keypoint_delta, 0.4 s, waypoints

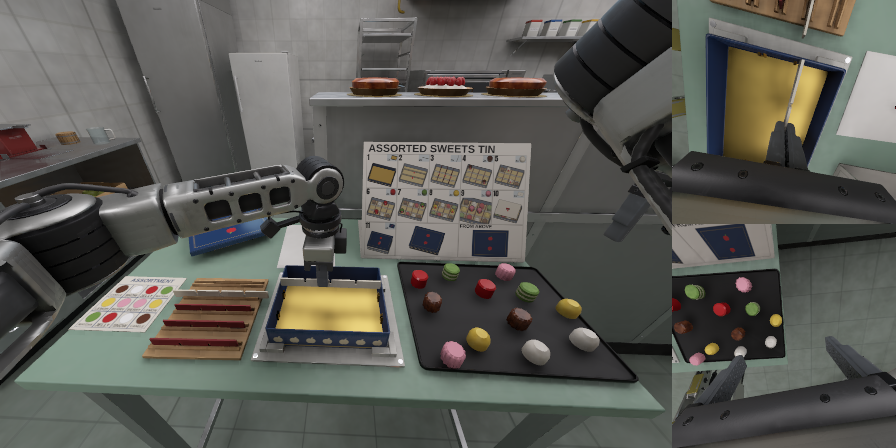R 488 205 304, 0 100 0, 99 0 10, 110. L -26 346 340, 0 100 0, 4 0 100, 2. Base. Camera 1275, 0 54 84, 100 0 0

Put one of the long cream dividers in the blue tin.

R500500500 L500531500500499495500499504 B500500500
